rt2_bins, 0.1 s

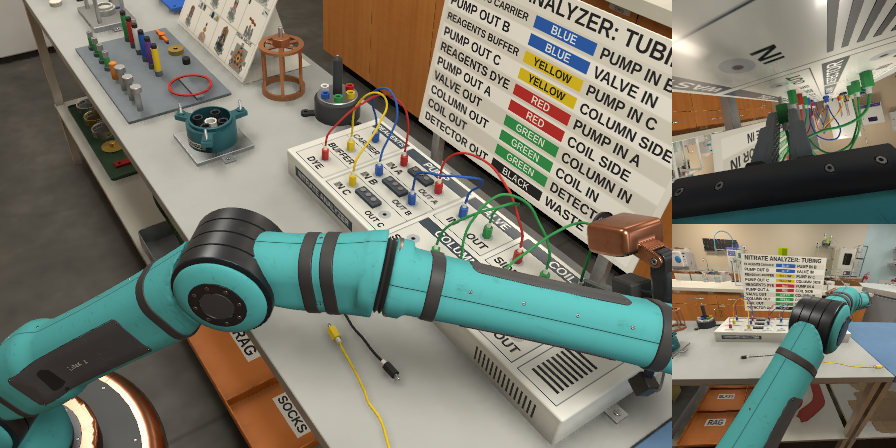R 777 -575 104, 29 84 -46, -95 33 0, 12. Camera 105 -848 769, 48 59 -65, 78 -63 0

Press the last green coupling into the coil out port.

0 128 128 128 128 128 128 255
